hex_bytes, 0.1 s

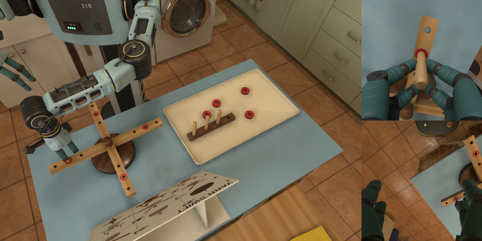R -529 582 526, 0 100 0, 100 0 -6, 112, tips 19 -66 131, 19 66 131, -19 66 131, -19 -66 131. L -369 754 375, 0 100 0, -67 0 74, 7, tips 19 11 131, 19 -13 130, -19 -4 130, -19 6 130. Base. Camera 1689, 0 83 55, 100 -1 0

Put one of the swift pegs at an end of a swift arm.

8008008008008008000008008008008008008008008008008008008007FD80180A800800800FFF800800800800800800800800800800800800800800800
